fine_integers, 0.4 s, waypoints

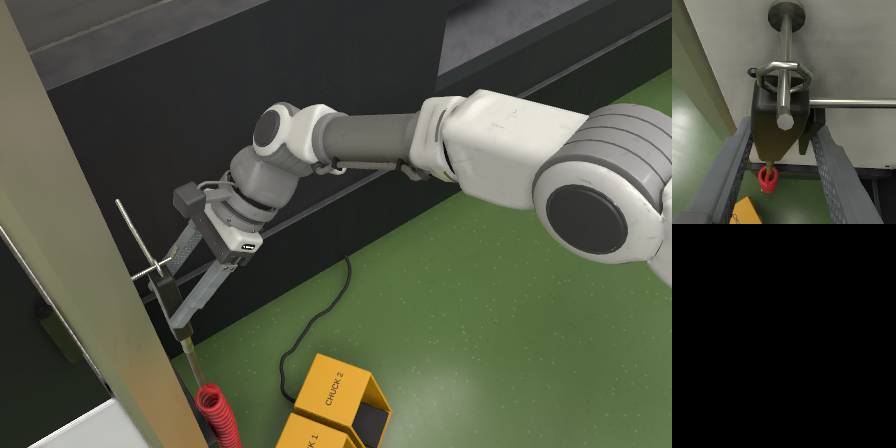R 725 -209 703, 52 48 -71, 68 -73 1, 46. Camera 470 142 1393, 10 -58 -81, -98 -18 1
72493,-20909,70258,-24848,-9890,-10371,4585

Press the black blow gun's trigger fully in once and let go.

72621,-21499,70650,-24842,-9860,-10385,8000
